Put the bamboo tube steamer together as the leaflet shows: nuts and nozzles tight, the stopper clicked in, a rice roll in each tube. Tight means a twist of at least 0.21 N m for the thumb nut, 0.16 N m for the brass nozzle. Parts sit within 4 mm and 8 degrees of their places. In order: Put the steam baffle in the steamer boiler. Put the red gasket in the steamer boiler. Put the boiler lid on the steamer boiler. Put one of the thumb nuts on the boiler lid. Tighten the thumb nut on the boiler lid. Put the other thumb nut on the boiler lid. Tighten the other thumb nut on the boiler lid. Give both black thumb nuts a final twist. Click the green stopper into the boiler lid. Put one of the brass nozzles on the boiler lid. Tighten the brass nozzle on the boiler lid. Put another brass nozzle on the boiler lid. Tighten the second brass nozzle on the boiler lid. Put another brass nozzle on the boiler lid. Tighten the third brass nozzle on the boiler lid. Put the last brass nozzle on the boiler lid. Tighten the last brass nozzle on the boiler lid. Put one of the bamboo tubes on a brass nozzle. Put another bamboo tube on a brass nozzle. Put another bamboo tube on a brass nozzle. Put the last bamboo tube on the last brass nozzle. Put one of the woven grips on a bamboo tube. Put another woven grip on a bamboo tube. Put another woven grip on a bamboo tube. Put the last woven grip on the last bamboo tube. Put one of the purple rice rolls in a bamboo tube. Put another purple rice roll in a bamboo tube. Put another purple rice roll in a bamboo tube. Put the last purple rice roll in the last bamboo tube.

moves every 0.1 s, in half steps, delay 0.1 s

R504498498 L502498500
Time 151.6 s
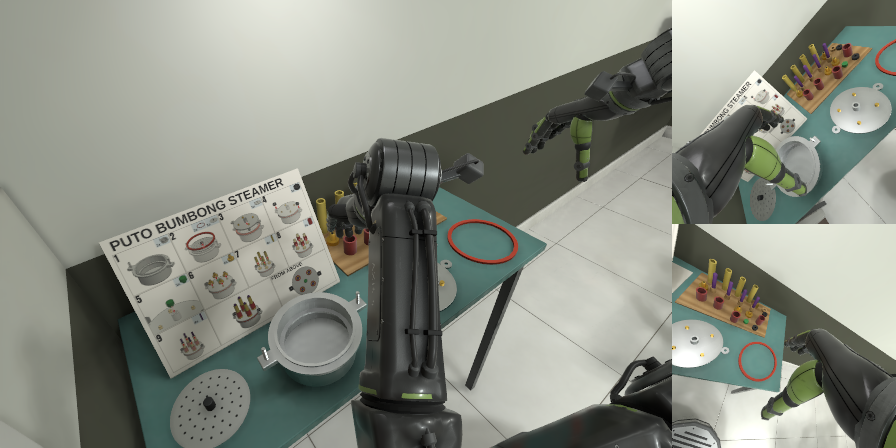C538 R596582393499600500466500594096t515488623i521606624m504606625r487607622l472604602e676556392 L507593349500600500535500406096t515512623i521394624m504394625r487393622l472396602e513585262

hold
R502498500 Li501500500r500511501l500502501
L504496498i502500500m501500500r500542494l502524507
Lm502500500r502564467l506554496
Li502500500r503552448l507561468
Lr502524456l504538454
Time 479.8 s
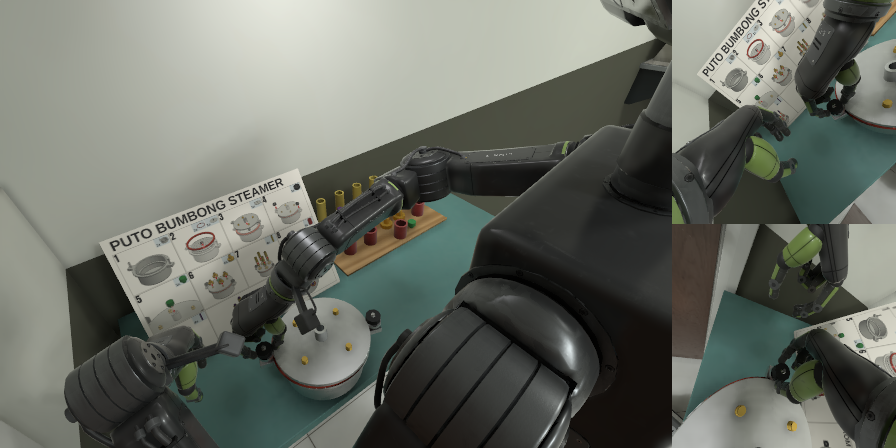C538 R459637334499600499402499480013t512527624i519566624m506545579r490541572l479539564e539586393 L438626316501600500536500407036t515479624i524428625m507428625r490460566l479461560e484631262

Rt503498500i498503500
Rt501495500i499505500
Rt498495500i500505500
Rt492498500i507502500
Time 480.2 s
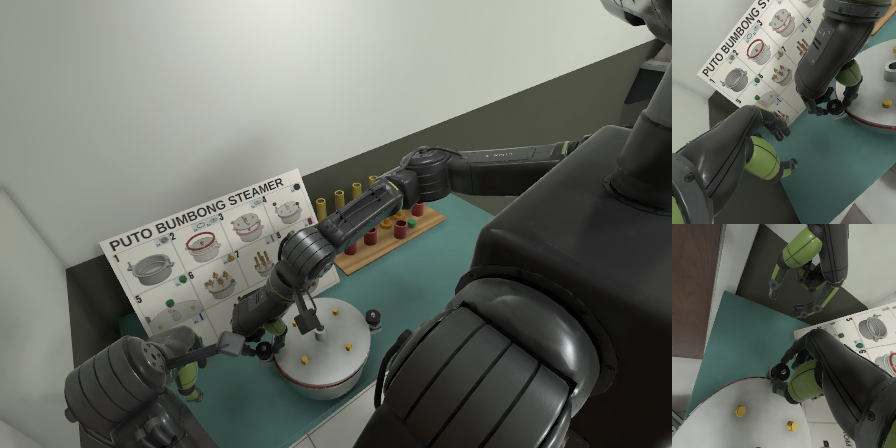C538 R459637334499600499402499480016t517526624i515569625m506545579r490541572l479539564e539586393 L438626316501600500536500407036t515479624i524428625m507428625r490460566l479461560e484631262

Rt485503500i514497500
Rt482507500i516493500
Rt487509500i511492500
Rt496509499i504492499
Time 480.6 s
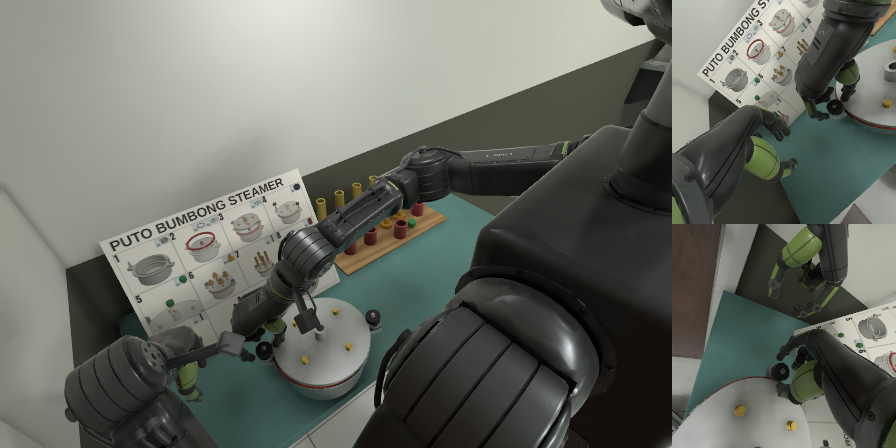C538 R459637334499600499402499480016t503526624i528569625m506545579r490541572l479539564e539586393 L438626316501600500536500407036t515479624i524428625m507428625r490460566l479461560e484631262

Rt504509500i498492499
Rt507508499i495492498
Rt507505500i496495499
Ri496497499
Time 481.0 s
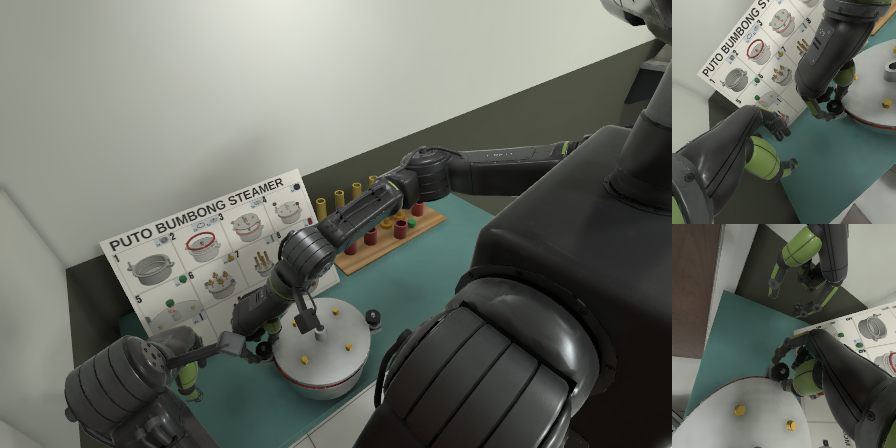C538 R460637335499600499402499480003t499534624i530560624m506545579r490541572l479539564e539586393 L438626316501600500536500407036t515479624i524428625m507428625r490460566l479461560e484631262

Rt507503500i496498499
Rt509502500i495498499
Rt510502499i494498499
Rt511503499i494498499
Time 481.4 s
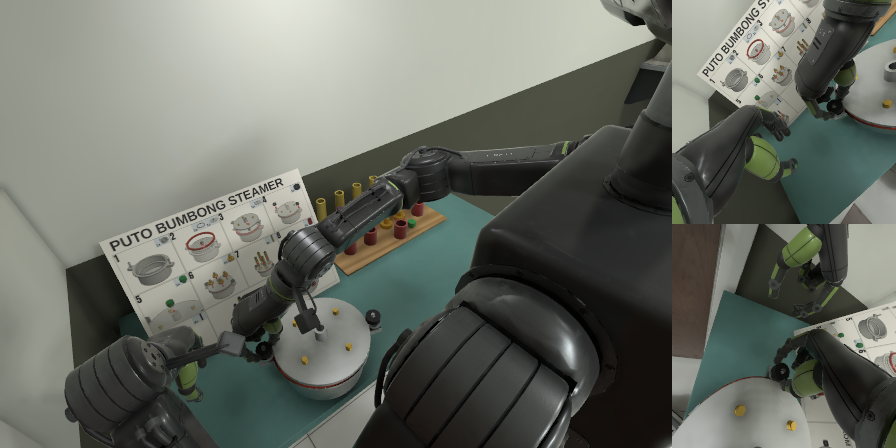C538 R459637334499600499402499480006t502532624i527562624m506545579r490541572l479539564e539586393 L438626316501600500536500407036t515479624i524428625m507428625r490460566l479461560e484631262

Rt511504498i494497498
Rt510505498i494496498
hold
Rt504499500i498502500
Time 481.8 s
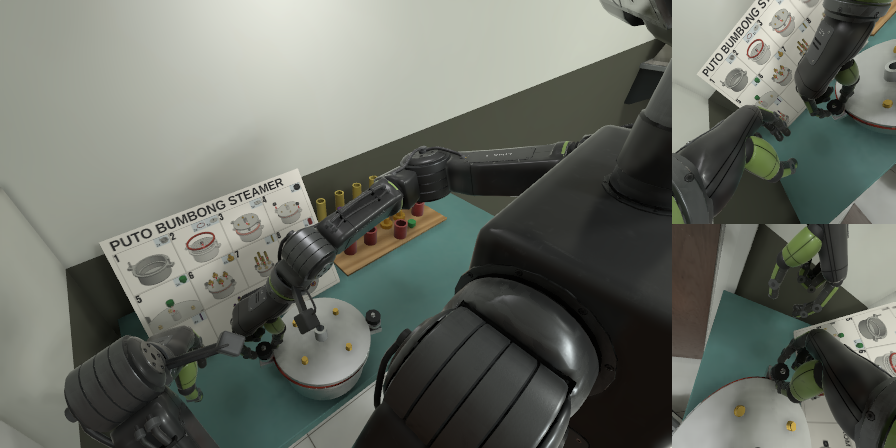C538 R459637334499600499402499480012t510528624i520566624m506545579r490541572l479539564e539586393 L438626316501600500536500407036t515479624i524428625m507428625r490460566l479461560e484631262

Rt502496500i500505500
R504498500t501495500
Rt496497500i504503500
Rt490501500i510499500
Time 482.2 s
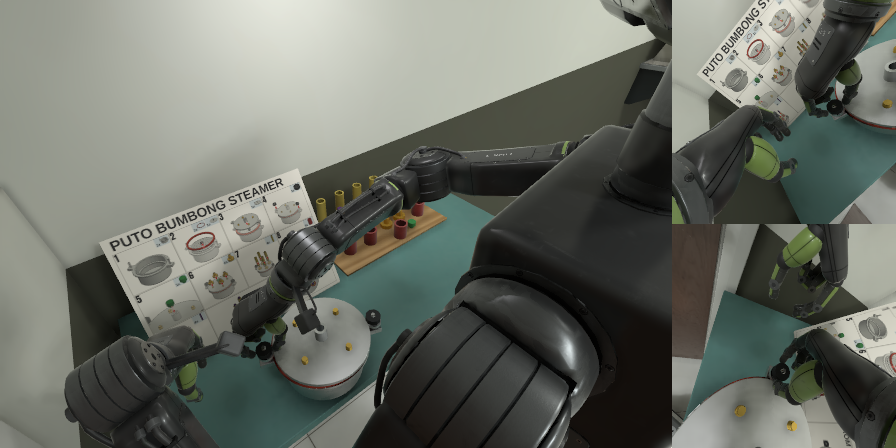C538 R460637334499600499402499480018t513525624i518570624m506545579r490541572l479539564e539586393 L438626316501600500536500407036t515479624i524428625m507428625r490460566l479461560e484631262

Rt486506500i513495500
Rt487508500i511493500
Rt495508500i505492500
Rt502509500i499492499
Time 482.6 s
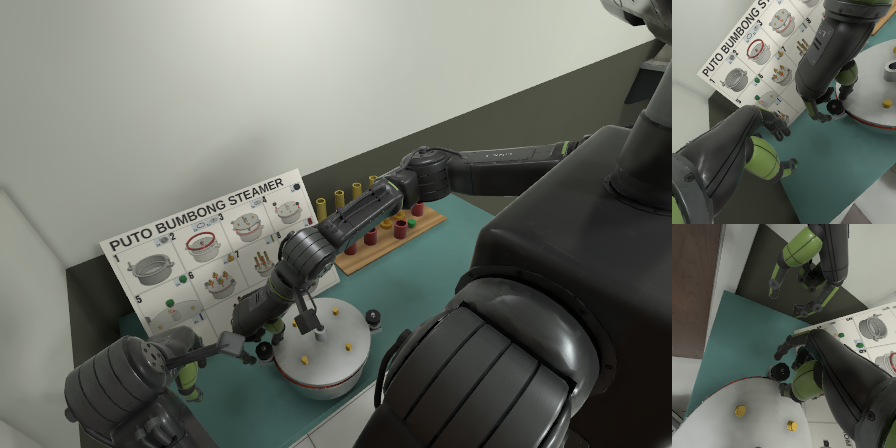C538 R460637334499600499402499480013t499528624i531567625m506545579r490541572l479539564e539586393 L438626316501600500536500407036t515479624i524428625m507428625r490460566l479461560e484631262

Rt506509499i495491498
Rt507506500i495494499
hold
Rt506504500
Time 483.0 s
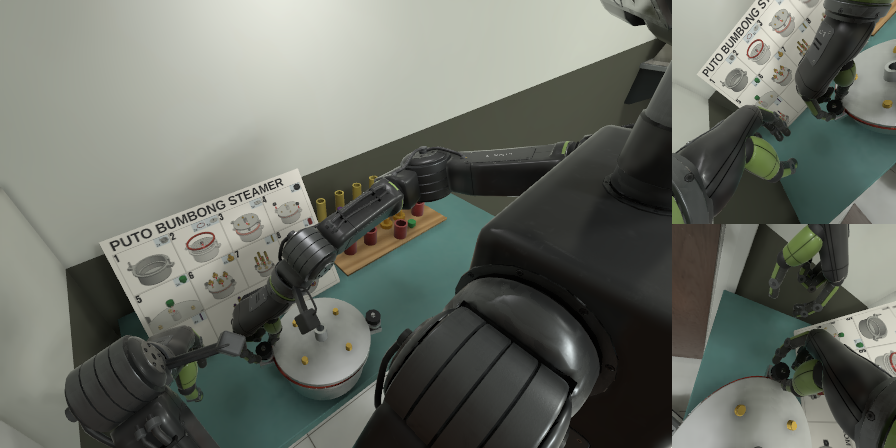C538 R460637334499600499402499480004t500534624i530560625m506545579r490541572l479539564e539586393 L438626316501600500536500407036t515479624i524428625m507428625r490460566l479461560e484631262

Ri497497499
Rt506504499
Rt507504499i497497498
Ri497497498
Rt507504500
